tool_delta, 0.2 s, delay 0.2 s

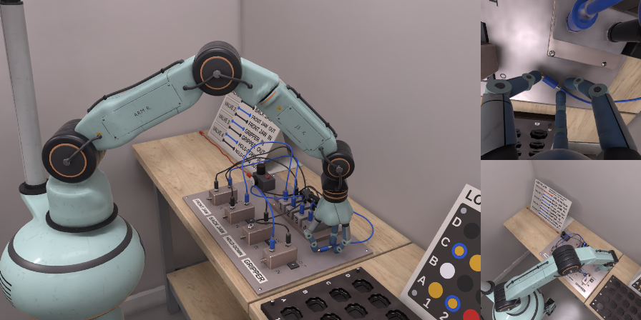R 223 736 1000, 2 100 5, 99 -3 16, 33, tips 0 -43 146, 14 8 147, -13 8 147. Camera 755, -1 44 90, 100 2 0

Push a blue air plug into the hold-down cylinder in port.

R500500500500500500490t500500501i493496500m506496500
